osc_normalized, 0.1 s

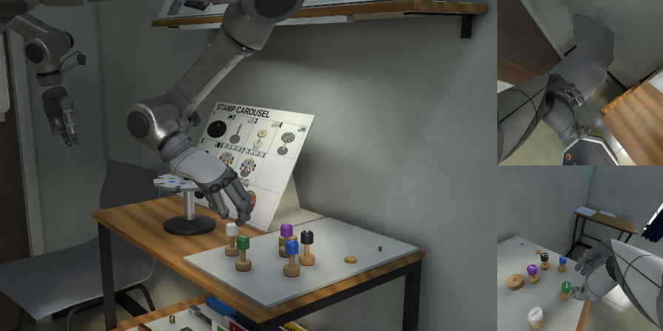R 458 -253 924, 39 -2 -92, 8 -100 5, 33, tips 14 26 134, 26 76 135, 7 75 135, -11 43 71. L 392 375 1000, 9 -50 -86, -20 -86 47, 49, tips 13 -18 134, 26 -84 136, 7 -84 136, -11 -43 72. Base. Camera -112 -1048 1238, 59 77 -22, 79 -61 -1

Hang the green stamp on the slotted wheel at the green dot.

[0.013, 0.000, -0.033, 0.000, 0.000, 0.000, 0.34, -0.002, -0.010, 0.000, 0.000, 0.014, 0.000, 0.000, 0.012, 0.000, 0.000, 0.000, 0.000, 0.000, 0.000, 0.000, 0.000, 0.000, 0.000, 0.06, 0.000, 0.000, 0.000, 0.000, 0.000, 0.000, 0.000, 0.000, 0.000, 0.000, 0.000, 0.000, 0.000, 0.000, 0.000]
